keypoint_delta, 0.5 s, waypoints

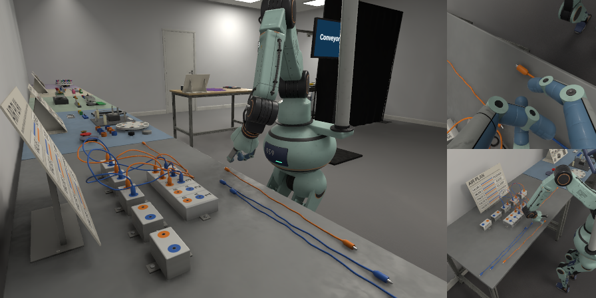R 45 312 918, -26 75 61, 31 66 -69, 27, tips 0 29 102, 15 9 146, -15 9 146. Base. Camera 390, 0 30 95, 100 -1 0

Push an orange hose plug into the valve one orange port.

R494531516497503495496497501t500500500i500499499m501500500 B500500500
